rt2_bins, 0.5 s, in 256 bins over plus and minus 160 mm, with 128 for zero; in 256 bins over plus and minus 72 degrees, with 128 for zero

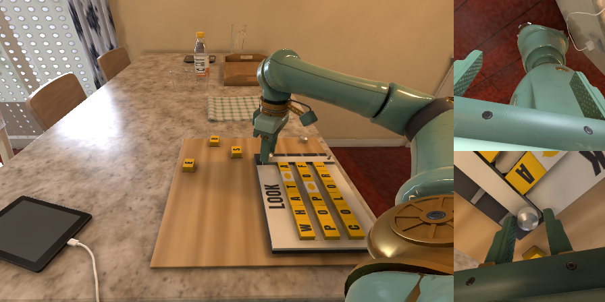R 407 -466 60, 0 0 -100, -25 97 0, 35. L 320 189 315, 0 0 -100, 0 -100 0, 110. Base. Head -45 36. Camera 154 -62 405, 57 -57 -59, -71 -71 0

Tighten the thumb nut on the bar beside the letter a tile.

0 128 128 128 128 127 230 175 128 128 128 128 128 128 0 128 128 128 128 128
